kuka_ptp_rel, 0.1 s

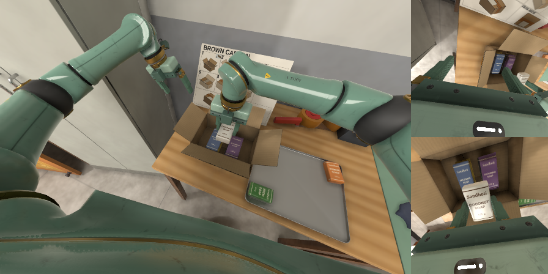R joints 87 9 -87 91 -136 112 53, 443 19 183, 0 0 -100, -14 -99 0, 49. L joints 73 44 -57 83 119 -106 -122, 562 239 216, 9 -36 -93, -18 -92 34, 110. Torso joints 339. Base. Camera 135 18 582, 54 14 -83, 25 -97 0

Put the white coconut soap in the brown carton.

R: PTP_REL {A1 -2.63, A2 -0.25, A3 -0.68, A4 -1.19, A5 -1.67, A6 -1.89, A7 0.23}
R: GRIP(35.6)
L: PTP_REL {A1 0.00, A2 0.08, A3 0.00, A4 0.17, A5 0.02, A6 0.01, A7 0.09}
